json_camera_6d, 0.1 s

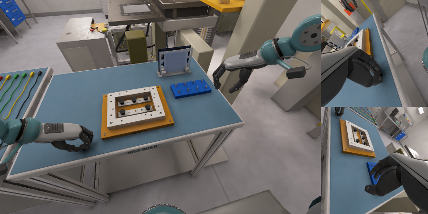R 223 -69 457, -3 63 78, -86 -41 30, 29, tips 15 24 125, 24 69 125, 7 69 125. L -264 132 444, 3 63 77, -87 39 -29, 15, tips 15 -30 125, 24 -60 126, 6 -61 126. Base. Head -14 50. Camera 445, 0 -64 -77
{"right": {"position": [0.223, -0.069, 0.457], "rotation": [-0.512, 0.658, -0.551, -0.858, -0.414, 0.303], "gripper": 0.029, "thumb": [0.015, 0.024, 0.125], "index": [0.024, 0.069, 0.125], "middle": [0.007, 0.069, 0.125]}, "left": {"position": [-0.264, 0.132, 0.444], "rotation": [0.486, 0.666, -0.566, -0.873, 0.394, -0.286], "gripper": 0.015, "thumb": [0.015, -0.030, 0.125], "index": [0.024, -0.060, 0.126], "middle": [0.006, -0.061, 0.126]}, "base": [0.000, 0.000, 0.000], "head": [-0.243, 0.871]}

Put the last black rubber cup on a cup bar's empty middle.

{"right": {"position": [0.223, -0.069, 0.457], "rotation": [-0.512, 0.658, -0.551, -0.858, -0.414, 0.303], "gripper": 0.029, "thumb": [0.015, 0.024, 0.125], "index": [0.024, 0.069, 0.125], "middle": [0.007, 0.069, 0.125]}, "left": {"position": [-0.264, 0.126, 0.436], "rotation": [0.486, 0.665, -0.566, -0.873, 0.395, -0.286], "gripper": 0.001, "thumb": [0.015, -0.036, 0.124], "index": [0.023, -0.056, 0.125], "middle": [0.006, -0.059, 0.125]}, "base": [0.000, 0.000, 0.000], "head": [-0.243, 0.871]}
